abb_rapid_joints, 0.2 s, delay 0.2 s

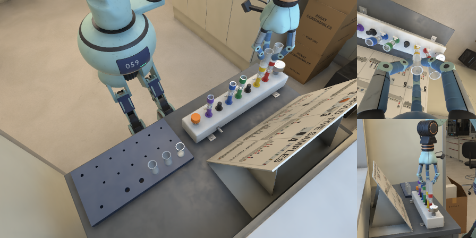R joints -30 29 89 -5 54 -48, 465 272 174, 1 1 -100, 17 99 1, 24, tips 0 -18 146, 16 10 146, -19 11 146. Torso joints 280. Base. Camera 746 -203 592, -48 27 -83, 56 83 -5
MoveAbsJ [-30.1,29.2,88.9,-4.7,54.5,-47.8], vmax, fine, tool0;
g_MoveTo 23.7;
Set_thumb [0.0,-17.9,146.1];
Set_index [16.5,9.9,146.0];
Set_middle [-19.3,11.2,146.0];
Set_torso [279.9];
Set_base [0.0,0.0,0.0];

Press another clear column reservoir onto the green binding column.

MoveAbsJ [-30.1,28.9,88.5,-4.7,55.2,-47.9], vmax, fine, tool0;
g_MoveTo 35.6;
Set_thumb [0.0,-25.5,146.0];
Set_index [22.1,13.3,146.1];
Set_middle [-22.2,12.7,146.1];
